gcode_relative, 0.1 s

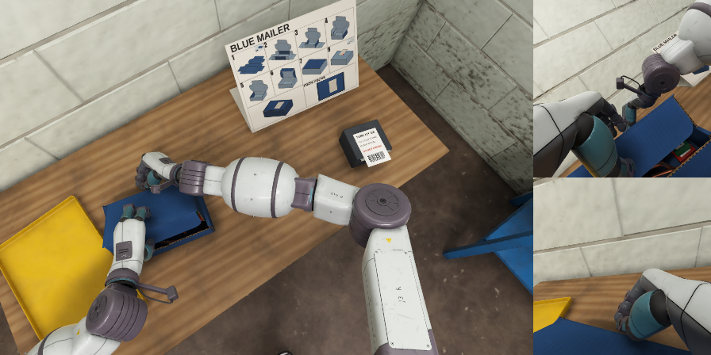R 839 55 58, -1 67 -75, 100 2 0, 0, tips 20 55 152, 30 66 155, 6 62 153. L 671 61 157, 39 -7 -92, -90 18 -40, 52, tips 21 -22 153, 30 -94 154, 5 -94 154. Base. Camera 406 -161 978, 30 -13 -94, -41 -91 0

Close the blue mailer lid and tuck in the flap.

T2 G91 G1 X0.1 Y-0.3 Z-1.7 A0.1 B-0.6 C0.0 S49.2
